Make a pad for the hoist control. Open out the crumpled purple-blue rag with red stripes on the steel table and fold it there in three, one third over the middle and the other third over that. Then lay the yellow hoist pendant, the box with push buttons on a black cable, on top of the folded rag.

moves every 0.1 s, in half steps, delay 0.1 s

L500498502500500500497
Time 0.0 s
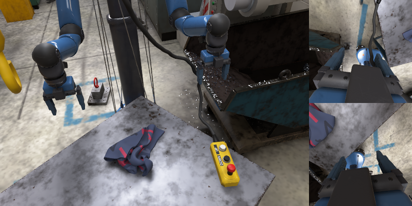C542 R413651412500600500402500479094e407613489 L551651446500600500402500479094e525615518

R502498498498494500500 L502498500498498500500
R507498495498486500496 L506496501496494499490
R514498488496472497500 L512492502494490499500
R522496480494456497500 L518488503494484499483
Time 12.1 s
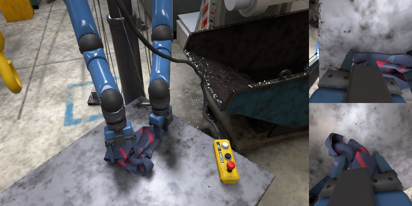C542 R463685381507596473403500476079e430617470 L497692413500600500445500416036e503622492

L501514504502500498509
hold
hold
hold
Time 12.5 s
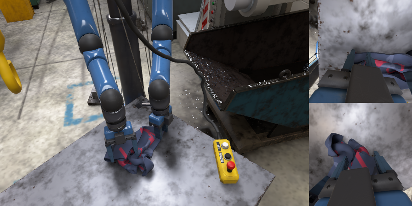C542 R463685381507596473403500476079e430618470 L497692413500600499445499416035e503623492

hold
L501512504
hold
hold
R502500498500500500490 L501514504495500503500
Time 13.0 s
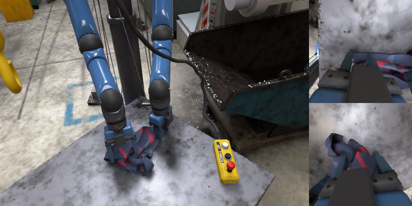C542 R463685381507596473403500476079e430618470 L498692413500600500445499416043e503623492

R504500499500500500490 L501516504488498508490
R504502501500500500490 L500514502489498506490
R504502499 L498514500493500503490
R504502499500500500490 L496514497498500502500
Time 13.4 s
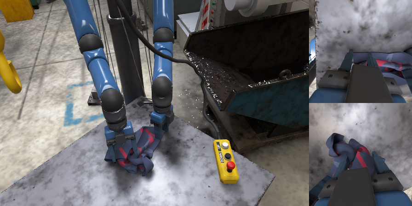C542 R463685381507596473403500476069e430618470 L498693413495600491446490416035e505629497

R503502496500500500490 L495514495498500502490
R502504498500500500490 L495512495498500502490
R502502498500500500490 L496512497500500502490
R504500499500500500490 L496512497502500500490
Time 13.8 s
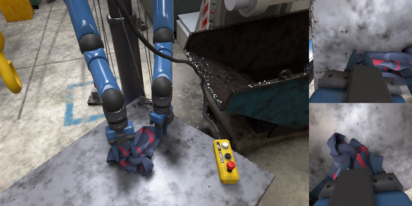C542 R464685381507596473403500476049e431618471 L497693412494599490446488417016e505628497

R504500499500500500490 L496510499502500500492
R504502499502500500490 L496510497500500500493
R502502498502500500490 L498510498
R502500498500500500490 L498510500
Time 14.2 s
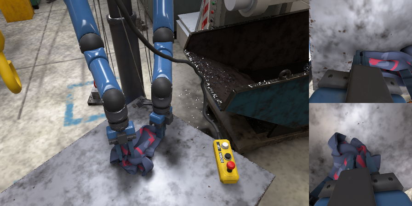C542 R465685381507596473403500476030e431616470 L496693411493599490446488417006e505627496

R500502500500500500490
R500502498500500500490 L500510502502500498495
R500502498500500500490
R500500498500500500492
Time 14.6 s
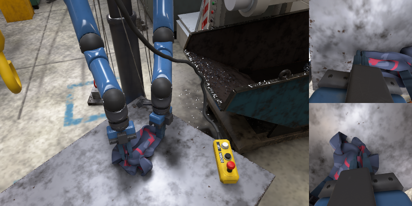C542 R465685381507596473403500476015e431617470 L496693410494599490446488417004e504627495

R500502500500500502492
R500502498500500502493
R500502498500500500494
R498502498500500500494
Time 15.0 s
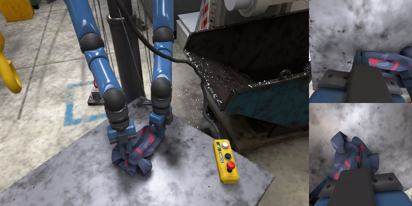C542 R465685381507596473403500475013e431617470 L496693410493599490446488417004e504627496

hold
hold
R500502498500500500517
hold
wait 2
